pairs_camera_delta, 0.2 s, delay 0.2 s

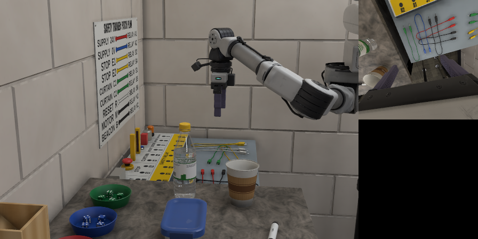R 132 -36 1442, 0 97 25, 21 -24 95, 110. Base. Camera 641, 0 -97 -25

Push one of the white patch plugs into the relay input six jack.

position x=+1 y=+0 z=-1 rotation rx=+0.2 ry=+0.0 rz=+0.1 | base forward=+26 left=-37 turn_left=-0.5
